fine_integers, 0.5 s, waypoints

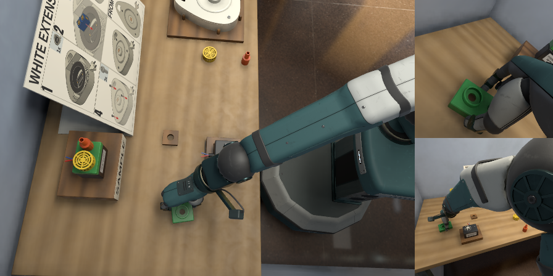R 622 296 17, -4 15 -99, 97 24 0, 30, tips 15 15 124, 16 76 126, 6 44 66. Camera 604 366 769, -3 -32 -95, -99 -11 7
62224,29646,1747,-18601,-23681,-1482,2952,1537,1532,12443,1637,7591,12556,644,4377,6609

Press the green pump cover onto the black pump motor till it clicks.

62322,29642,2201,-18616,-23670,-1517,1451,1732,4274,11835,1863,4975,11855,646,4478,6354
